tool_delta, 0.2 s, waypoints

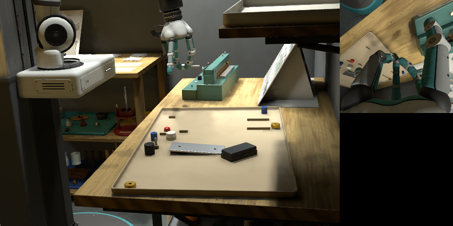R 26 296 1535, 15 99 -6, 98 -15 -10, 9, tips 0 -10 145, 89 -29 145, 8 11 146, -9 11 146, -100 -33 140. Base. Camera 438, -2 29 96, 100 6 0

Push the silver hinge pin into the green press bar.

R596505503499502514491t500517488i500500500m485486487r516486486l500500500 B500500500
